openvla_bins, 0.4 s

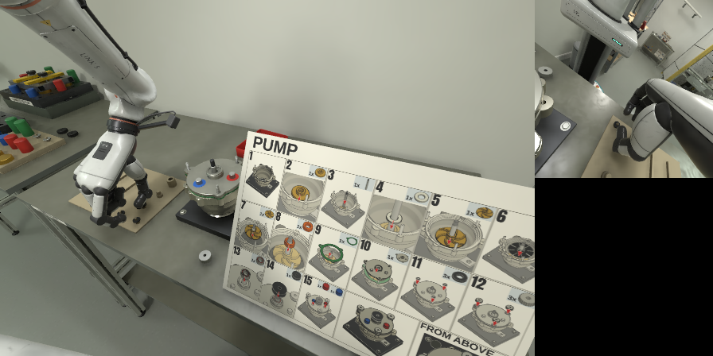R -327 88 590, 3 81 58, -39 55 -74, 15, tips 24 41 155, 25 92 156, 9 62 105, -14 57 94, -30 56 84. Camera 1321, -5 -77 -63

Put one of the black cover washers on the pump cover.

128 131 130 128 123 126 28 128 128 128 128 128 128 128 128 128 128 128 128 128 128 128
